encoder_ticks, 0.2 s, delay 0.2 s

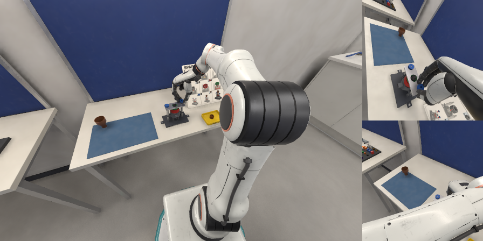R joints 16 6 96 15 77 -97, 602 -18 157, 0 0 -100, 67 74 0, 15, tips 21 48 176, 34 84 178, 9 86 178, -14 61 79, -31 59 72. Torso joints 364. Camera 20 136 592, 68 -17 -72, -25 -97 0
2227,2114,3136,2217,2919,948,15,21,48,176,34,84,178,9,86,178,-14,61,79,-31,59,72,364

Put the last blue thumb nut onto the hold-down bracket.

2226,2114,3140,2218,2917,947,1,23,66,171,32,74,175,9,78,175,-14,61,79,-30,59,72,364
